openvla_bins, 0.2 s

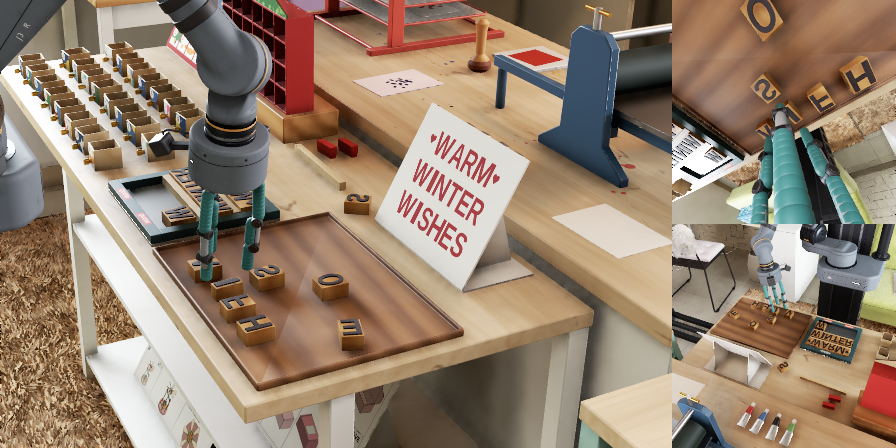R -153 45 1504, -11 79 60, 49 57 -66, 53. Base. Camera 766, 1 -90 -44

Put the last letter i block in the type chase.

128 128 129 128 126 127 106 128 128 128
